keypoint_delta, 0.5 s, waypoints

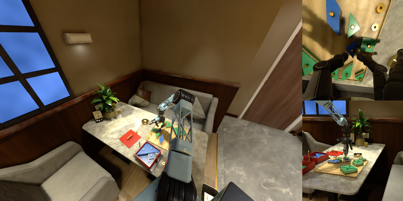R 110 973 895, 0 100 -1, -92 0 40, 25, tips 0 -25 176, 30 124 157, 0 23 178, -30 125 157. Base. Camera 1081, 0 55 84, 100 0 0

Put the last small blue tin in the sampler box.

R500504499496500504504500500t500500500i500500500m500500500r500500500 B501500500
